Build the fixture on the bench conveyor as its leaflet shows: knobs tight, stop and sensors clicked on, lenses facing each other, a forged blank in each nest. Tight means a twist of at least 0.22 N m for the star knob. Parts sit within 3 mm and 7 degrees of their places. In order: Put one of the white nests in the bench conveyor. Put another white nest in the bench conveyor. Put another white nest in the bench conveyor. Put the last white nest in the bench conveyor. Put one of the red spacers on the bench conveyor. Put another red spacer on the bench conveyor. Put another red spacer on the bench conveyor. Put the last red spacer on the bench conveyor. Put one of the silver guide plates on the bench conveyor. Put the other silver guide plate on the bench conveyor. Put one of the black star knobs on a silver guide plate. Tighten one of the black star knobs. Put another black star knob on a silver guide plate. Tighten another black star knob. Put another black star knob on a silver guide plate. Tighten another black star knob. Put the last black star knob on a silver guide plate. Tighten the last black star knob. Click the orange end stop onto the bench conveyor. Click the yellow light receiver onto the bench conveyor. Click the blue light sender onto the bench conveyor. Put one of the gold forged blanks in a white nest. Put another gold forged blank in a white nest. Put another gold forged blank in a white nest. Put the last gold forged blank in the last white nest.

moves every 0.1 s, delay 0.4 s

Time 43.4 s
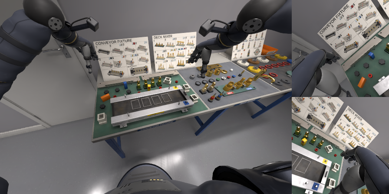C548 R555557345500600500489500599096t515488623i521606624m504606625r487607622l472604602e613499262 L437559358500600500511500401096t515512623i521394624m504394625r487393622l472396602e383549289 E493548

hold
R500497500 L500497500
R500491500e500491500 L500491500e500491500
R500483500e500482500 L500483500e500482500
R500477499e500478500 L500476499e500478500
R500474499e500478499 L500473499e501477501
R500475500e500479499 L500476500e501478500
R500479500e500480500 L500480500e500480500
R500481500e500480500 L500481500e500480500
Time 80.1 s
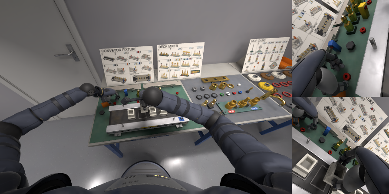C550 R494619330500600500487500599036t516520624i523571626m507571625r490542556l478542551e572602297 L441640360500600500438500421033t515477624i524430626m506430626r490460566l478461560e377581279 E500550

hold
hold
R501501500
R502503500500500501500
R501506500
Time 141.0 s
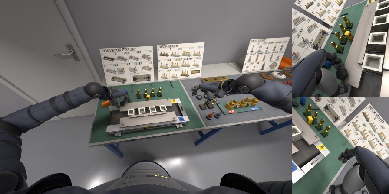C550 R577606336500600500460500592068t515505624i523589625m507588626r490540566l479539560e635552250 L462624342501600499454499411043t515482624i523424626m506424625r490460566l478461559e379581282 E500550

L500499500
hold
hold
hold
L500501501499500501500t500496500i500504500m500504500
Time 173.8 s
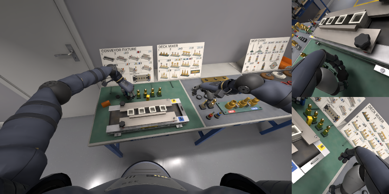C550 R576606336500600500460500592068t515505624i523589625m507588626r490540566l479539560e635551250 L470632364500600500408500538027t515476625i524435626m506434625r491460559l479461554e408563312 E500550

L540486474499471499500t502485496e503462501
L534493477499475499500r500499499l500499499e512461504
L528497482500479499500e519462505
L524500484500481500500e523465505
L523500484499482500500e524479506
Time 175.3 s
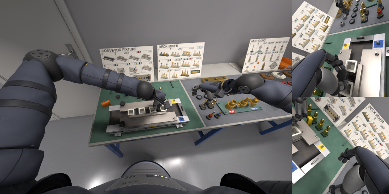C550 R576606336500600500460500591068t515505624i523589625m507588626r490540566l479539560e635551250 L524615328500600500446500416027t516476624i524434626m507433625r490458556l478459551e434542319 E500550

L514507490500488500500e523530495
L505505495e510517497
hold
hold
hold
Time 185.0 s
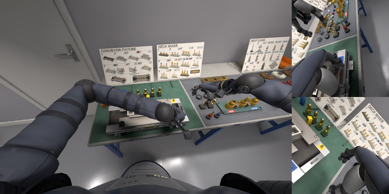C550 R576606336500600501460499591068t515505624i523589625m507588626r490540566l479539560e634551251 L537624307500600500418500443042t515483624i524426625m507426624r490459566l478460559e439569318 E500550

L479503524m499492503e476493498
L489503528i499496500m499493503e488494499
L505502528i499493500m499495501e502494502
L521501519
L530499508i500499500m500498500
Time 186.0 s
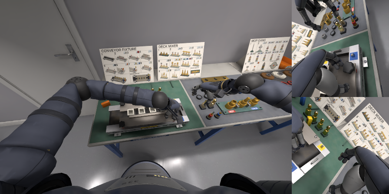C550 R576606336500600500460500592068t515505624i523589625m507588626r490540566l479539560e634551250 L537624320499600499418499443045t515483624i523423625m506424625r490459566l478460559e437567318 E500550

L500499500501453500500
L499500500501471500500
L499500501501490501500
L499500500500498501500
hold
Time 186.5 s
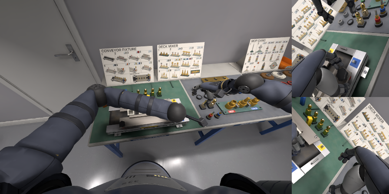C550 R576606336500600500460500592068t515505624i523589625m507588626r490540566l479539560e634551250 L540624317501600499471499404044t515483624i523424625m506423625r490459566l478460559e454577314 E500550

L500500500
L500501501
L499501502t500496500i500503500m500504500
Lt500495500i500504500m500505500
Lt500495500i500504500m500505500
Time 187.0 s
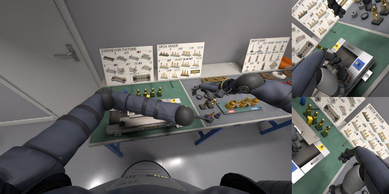C550 R576606336500600500460500591068t515505624i523589625m507588626r490540566l479539560e635551250 L540624317500600500480500402044t515483624i523424625m506423625r490459566l478460559e457577313 E500550

Lt500496500i500504500m500505500
Lt500496500i500504500m500505500
Lt500496500i500504500m500505500
Lt500499500i500504500m500505500
Lt500501500i500504500m501500500
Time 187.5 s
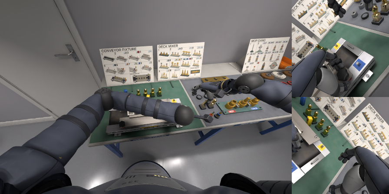C550 R576606336500600500460500592068t515505624i523589625m507588626r490540566l479539560e635551250 L540624317500600500480500402034t515478624i523428625m506429625r490459566l478460559e456577313 E500550

Lt500492499i500502500m500503499
Lt502478494i499507498m500509496r500500498l501500498
Lt503468489i498513496m499515494r500500497
Ll501500497
L500500500500501500500t503470489i498515496m499516494r500500497
L500500500500508500500m500515494r500500497l500500498
L500500500500516500500r500500497l500500498
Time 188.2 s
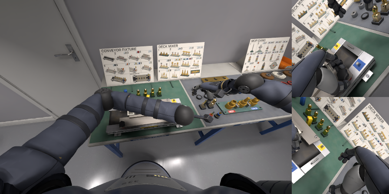C550 R576606336500600500460500592068t515505624i523589625m507588626r490540566l479539560e635551250 L540624317500600500480500402026t515474624i523432625m506433625r490459564l479460558e456577314 E500550

L500500500500526500500r500500497l500499498e477506501
L500500500499534500500
L500500500499537500500t502469488i499516495m500515494r500499497l500499498
L500500500500538500500t501467487m500516493l500499498
L500500499500538499500l500499498
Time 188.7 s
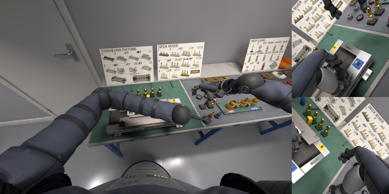C550 R576606336500600500460500591068t515505624i523589625m507588626r490540566l479539560e635551250 L540624317500600500458500409025t516474624i523433625m506434625r490460560l479460554e450578314 E500550

L501500499500538499500t501466486i497517494m499517493r499499499
L500500498500538500500t500466486
L500500498500538500500
L500500498499538500500i499519494m500516493r500499499
L500500498499538500500t495467487i499519494
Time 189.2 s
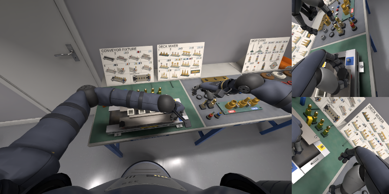C550 R576606336500600500460500591068t515505624i523589625m507588626r490540566l479539560e635551250 L540624317500600500409500459025t518473624i524432625m506434625r490459557l478458551e438573316 E500550

L500500497500539500500
L499500496500540500500t491467487m500514494
L499500496499540500500
L499500496499540501500t487468487
L498500496500540501500e535495498
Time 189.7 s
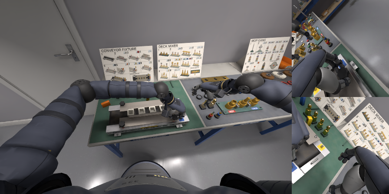C550 R576606336500600500460500592068t515505624i523589625m507588626r490540566l479539560e634551250 L540624318500600500402500520024t524472624i524432625m505436625r490457556l478458551e439570317 E500550

L498500496500537501500t485469486i498520493e535493497
L497499496500525501500e524497497
Lt488469486i498522493m502509495e510498499
Lt498469487i498524492m502509496
Lt514476491i498519495m501509496
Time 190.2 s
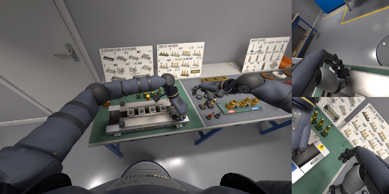C550 R576607336500600500460500592068t515505624i523589625m507588626r490540566l479539560e634551250 L541624318501600501443500582022t522472624i523430625m504439624r490457556l478458551e455571315 E500550

Lt514484495
R496498499 Lt511494499i498510497m499502498r500501502l500501501
L489498498t507512504i499499499m500489501r500502506l501503503
Lt510525506i500491500m500481502l501502507
Lt512527506i501490500m501481503
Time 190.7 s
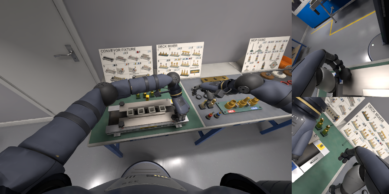C550 R576607336499600500460500591068t515505624i523589625m507588626r490540566l479539560e633551250 L541624317501600500450501587000t503454618i524435625m506445623r490457556l478458551e457571315 E500550

Lt515523504i501491500r500500502l500500504
R500500500 L498500499t510507501i500500501m500499500r500500502
L501495500t503502500i500499500m500499500r500500502l500500502
L500488501500499501500t499498500r500500502
L492476504500496500500i500498500r500500502
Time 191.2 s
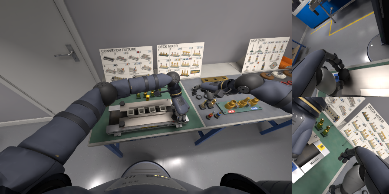C550 R576606336500600500460500592068t515505624i523589625m507588626r490540566l479539560e635551250 L540624317500600500451500587042t513482624i524425625m507425625r490459562l479461558e458571315 E500550

L484466508500492500500
L476461513500487500500e466481507
L470461516500483500500r500500501e459480506
L467461517500481500500e455479503
L466462518499480500500e457480500
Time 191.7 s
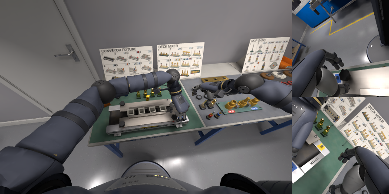C550 R576607336500600500460500591068t515505624i523589625m507588626r490540566l479539560e634551250 L537614319500600500446500584044t515483624i524424625m507424625r490460565l478461560e453566317 E500550

L465464519499479500500e458480497
L464467520500479501500
L462473521500478501500
L459481523499476500500
L457493524499475500500
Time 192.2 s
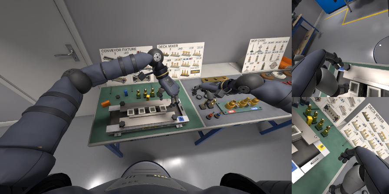C550 R577606336500600500460499591068t515505624i523589625m507588626r490540566l479539560e635551250 L519593329500600500419500559044t515483624i524423626m507424625r490460566l478461560e429555319 E500550

L457504524500475500500e459498483
L458515523500476500500e462501481
L459523522500476501500
L461529521500477501500
L462532521500478500500
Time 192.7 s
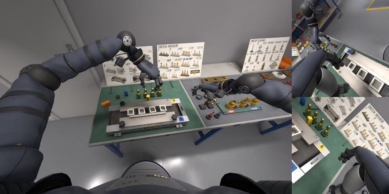C550 R577606336500600500460500591068t515505624i523589625m507588626r490540566l479539560e635551250 L500585341500600499402500522044t515483624i524423626m507424625r490460566l478461560e406551312 E500550

L462532521500478500500
L462532521500478500500
L463532520500478500500e483506485
L463532520500478500500
L462532521501478501500
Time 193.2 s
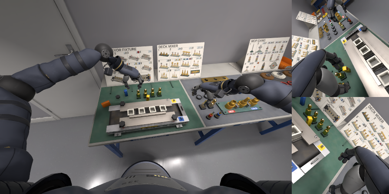C550 R577606336500600500460500592068t515505624i523589625m507588626r490540566l479539560e635551250 L478599353500600499403499478044t515483624i524423626m507424625r490460566l478461560e390556302 E500550

L463533520501478501500
L463533520500479500500
L465533519500480500500
L472533515500483500500
L482530510501489500500
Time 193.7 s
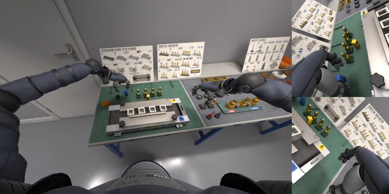C550 R576606336500600501460499591068t515505624i523589625m507588626r490540566l479539560e635551250 L457617365500600498420499439044t515483624i524423626m507424625r490460566l478461560e383560295 E500550

L491521505501494501500
L497512502
L500505500
L500502500
L500500500
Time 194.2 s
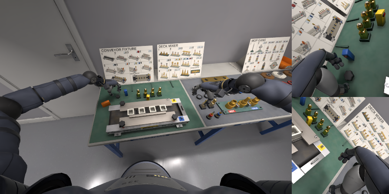C550 R577606336500600500460500592068t515505624i523589625m507588626r490540566l479539560e635551250 L442635374501600498442499418044t515483624i524423626m507424625r490460566l478461560e382566293 E500550

hold
L500500500
L501503500
L503507500e503500502
L504511501e505501504
L505514502501499500500i500501500
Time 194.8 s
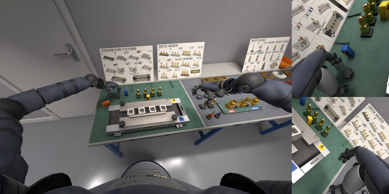C550 R577606336500600500460500592068t515505624i523589625m507588626r490540566l479539560e635551250 L442636374500600499443499418044t515483624i524423626m507424625r490460566l478461560e382567293 E500550

L505513501t500495500i500503500m500503500r500500499l500500499
L503508501t500497500m500502500r500501500
L501504500t500495499i500503499m500503499r500500499
Lt500501500i500501500m500501500r500500501l501500500
Lt500501500
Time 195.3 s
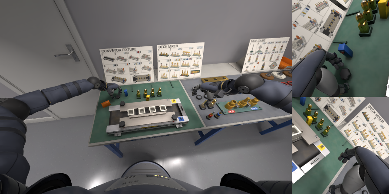C550 R577607336500600500460500592068t515505624i523589625m507588626r490540566l479539560e635551250 L444643374500600499443500418042t515482624i524425626m506424625r490460566l478461560e385569294 E500550

Lt500498500i500503500m500503500
Lt500496500i500505500m500505500
Li500505500m500505500
Lt500497500i500505500m500505500
Lt500502500i500505500m500501500
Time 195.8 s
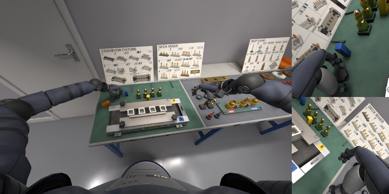C550 R576606336500600500460500591068t515505624i523589625m507588626r490540566l479539560e635551250 L445644374500600499443500418037t515479624i524428625m506427625r490460566l479461559e385570295 E500550

Lt500499500i500501500
Lt501493499i499501499m500502499r500500498l500500499
Lt501487498i499503499m500505498r500500497l500500497
L500499500t501490498r500500497
L500495500i500505499m500506498r500500497l501500497
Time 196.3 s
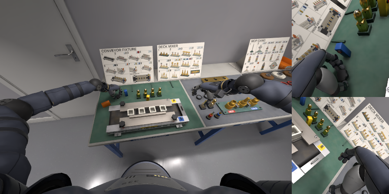C550 R577606336500600500460500592068t515505624i523589625m507588626r490540566l479539560e635551250 L445644374500600499443500418030t515478624i524434626m506432625r490460567l479461559e385570295 E500550

L501488500t500491498i500506499r500500497
L501477500r500500497l501499498
L503467499t500490498i499505499r500500497l500500498
L510460497500501500500l500500498
L521457495500502500500t501489498r500499497l500500498
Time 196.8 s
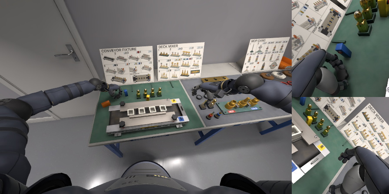C550 R577606336500600500460500592068t515505624i523589625m507588626r490540566l479539560e635551250 L445640374500600499443500418027t515475624i524433625m507433625r490460562l479461555e385569294 E500550

L533461493500503500500l500499498e506483510
L542470491500505500500e512485515
L547482490500505500500t501488497i499506498m499506498r499499498l500499499
L549491489499505500500t502487497m499507498
L549497488499505500500r500499499l500499499
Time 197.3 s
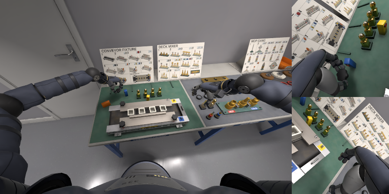C550 R577606336500600500460500591068t515505624i523589625m507588626r490540566l479539560e635551250 L456619372500600500440500420027t515475624i524434625m507433625r490459558l479460552e384561296 E500550

L549499489500505500500r500498499
L549500489500505500500t501487497
L549500489500505499500e530500518
L549500488500505499500
L549499489501505500500
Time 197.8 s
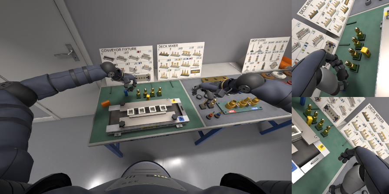C550 R577606336500600500460500591068t515505624i523589625m507588626r490540566l479539560e635551250 L480615366500600499434499425027t515475624i524434625m506433625r490458556l478458551e396559306 E500550

L548500489500505500500
L549500489500505500500
L549500488500505500500e539499512
L548500488500505500500e539498510
L544500490501505499500e536501507
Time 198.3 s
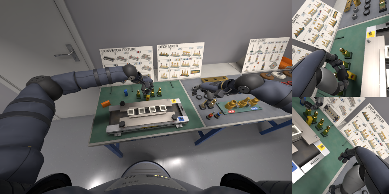C550 R577606336500600500460500592068t515505624i523589625m507588626r490540566l479539560e635551250 L507616359500600499427500432027t515475624i524434625m506433625r490457556l478458551e414561314 E500550

L538502491501504499500
L527505493500503500500
L516507496
L507505499t500486497
hold
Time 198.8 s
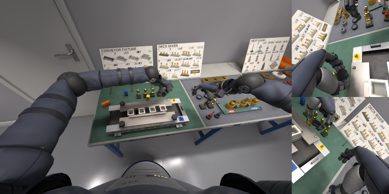C550 R576606336500600500460500591068t515505624i523589625m507588626r490540566l479539560e634551250 L532616353500600500421500439027t515475624i524434625m506433625r490457556l478458551e434561319 E500550

hold
hold
L499502499501500500500
L499505499501500501500
L500507499
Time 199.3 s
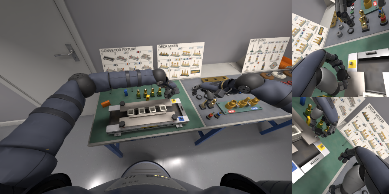C550 R576606336500600500460500591068t515505624i523589625m507588626r490540566l479539560e635551250 L536618352500600499420500440027t515475624i524434625m506433625r490457556l478458551e439563319 E500550

L500508500
L500508500
L500506500500503500500e500499500
L500503500500515500500e499494501
L499501500500529500500
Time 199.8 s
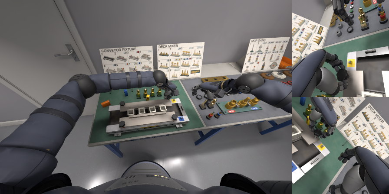C550 R576606336500600500460500592068t515505624i523589625m507588626r490540566l479539560e635551250 L536621352499600500420499440027t515475624i524434625m506433625r490457556l478458551e439564318 E500550

L499501500499535500500
L499501501499536500500
L500501500500537500500
L500501500500534500500
L500501500499521500500
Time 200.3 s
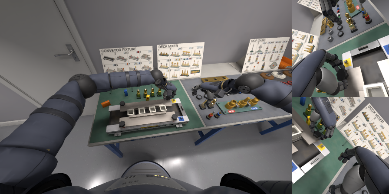C550 R577606336500600500460500592068t515505624i523589625m507588626r490540566l479539560e635551250 L536622352499600500402499479027t515475624i524433625m506433625r490457556l478458551e439565318 E500550

R500500500
L500501500500501500500
hold
Lt499491498i499505499m500504499
Lt500497500i500501500m500501500
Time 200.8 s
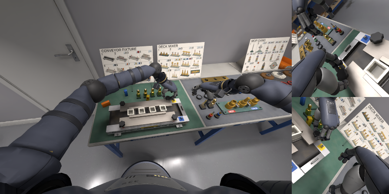C550 R576606336500600500460500592068t515505624i523589625m507588626r490540566l479539560e635551250 L536622352499600499402499518027t516475624i524433625m506433625r490457556l478458551e447569317 E500550

Lt500501500i500499500m500499500
Lt500502500i500498500m500498500
Lt500503500i500496500m500496500
Lt500504500i500495500m500495500
Lt500505500i500494500m500493500r500501502l500501501
Li500495500r500502506l501502505
Lr500502505l500502504
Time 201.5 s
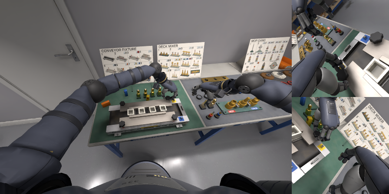C550 R576606336500600500460500591068t515505624i523589625m507588626r490540566l479539560e635551250 L536623352499600500402499518032t515478625i524431625m506430625r490457556l478458551e447569317 E500550

Lr500502504l501502504
L500499500500503500500r500502503l500501504
L500499500500516500500r500501503
L500500500500528500500l500500503
L500501500500533500500r500500502
